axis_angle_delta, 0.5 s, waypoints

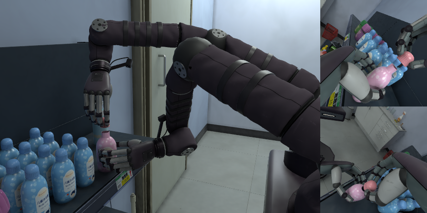R 659 7 1090, 0 1 -100, -48 88 1, 21, tips 15 23 139, 21 58 140, 4 59 141, -12 53 136, -27 55 121. L 658 9 995, 99 10 -11, 10 -99 0, 45, tips 16 -10 140, 21 -70 140, 4 -70 140, -13 -69 136, -27 -67 121. Camera 198 658 1353, 38 -89 -27, -92 -40 0

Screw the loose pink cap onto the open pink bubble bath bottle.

right position: -0.2 0.0 -2.5; rotation: 0.14 -0.33 -0.93 0.1; gripper: 0.6; thumb: 0.1 1.8 -0.4; index: -0.1 -1.0 -0.4; middle: 0.0 -0.7 -0.3; ring: 0.0 0.1 0.0; little: 0.0 0.1 0.0
left position: 0.0 0.0 0.0; gripper: 3.0; thumb: -0.1 -1.9 -0.2; index: -0.1 1.1 -0.3; middle: 0.0 0.6 -0.2; ring: 0.0 0.3 -0.1; little: 0.0 0.0 0.0
